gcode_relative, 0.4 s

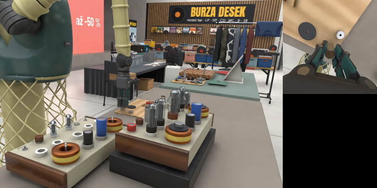R 550 -31 56, 0 0 -100, 8 -100 0, 26. Base. Camera 941 -1129 409, -25 94 -25, 96 27 4

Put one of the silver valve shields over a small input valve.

G91 G1 X-3.8 Y-33.9 Z48.0 A0.0 B0.0 C0.0 S0.0
